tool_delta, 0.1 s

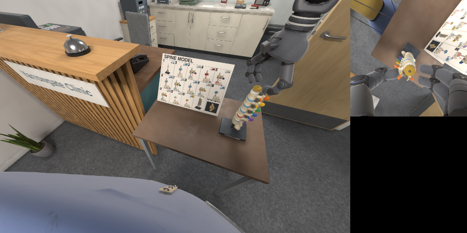R 319 272 370, 0 100 -1, -20 1 98, 42, tips 0 -33 159, 15 31 160, -15 32 160. Base. Camera 575, 0 78 63, 100 0 0

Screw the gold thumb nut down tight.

R501499471500500500504t500498500i500502500m500502500 B500500500
